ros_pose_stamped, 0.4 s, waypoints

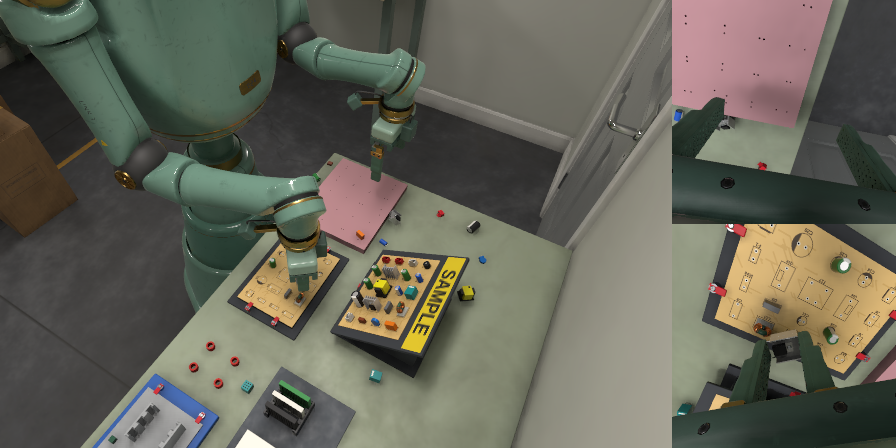R 380 -200 865, 0 -1 -100, -63 77 -1, 28. L 389 134 897, 0 0 -100, 0 100 0, 110. Base. Camera 650 -555 1585, -30 54 -79, 86 51 1
right_pose: {position: {x: 0.3796, y: -0.1998, z: 0.8646}, orientation: {x: 0.336, y: -0.942, z: 0.004, w: 0.001}}
right_gripper: {position: 0.0281}
left_pose: {position: {x: 0.3891, y: 0.1344, z: 0.8970}, orientation: {x: 0.000, y: -1.000, z: 0.000, w: 0.001}}
left_gripper: {position: 0.1100}
base: {forward: 0.0000, left: 0.0000, turn_left: 0.000}

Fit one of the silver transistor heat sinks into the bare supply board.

right_pose: {position: {x: 0.3448, y: -0.2209, z: 0.8637}, orientation: {x: 0.538, y: -0.843, z: 0.006, w: 0.003}}
right_gripper: {position: 0.0264}
left_pose: {position: {x: 0.3891, y: 0.1346, z: 0.8972}, orientation: {x: 0.000, y: -1.000, z: 0.000, w: 0.000}}
